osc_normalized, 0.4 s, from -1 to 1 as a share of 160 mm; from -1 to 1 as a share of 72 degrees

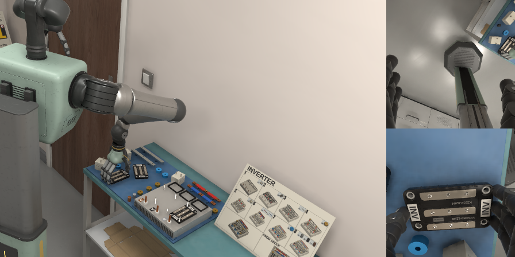R 392 -158 28, -1 0 -100, -90 43 1, 104, tips 0 -63 146, 23 59 147, 0 59 147, -23 59 147. L 439 210 546, 0 0 -100, 0 -100 0, 126, tips 0 76 145, 23 -74 147, 0 -74 147, -23 -74 147. Base. Camera -1084 -878 1239, 84 22 -49, 33 -93 14

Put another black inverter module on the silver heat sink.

[-0.002, 0.006, 0.165, 0.000, 0.000, 0.000, -0.41, 0.000, -0.014, -0.004, 0.000, 0.007, -0.001, 0.000, 0.007, 0.000, 0.000, 0.011, -0.001, -0.003, 0.000, 0.001, 0.000, 0.000, 0.000, -1.00, 0.000, 0.000, 0.000, 0.000, 0.000, 0.000, 0.000, 0.000, 0.000, 0.000, 0.000, 0.000, 0.000, 0.000, 0.000]
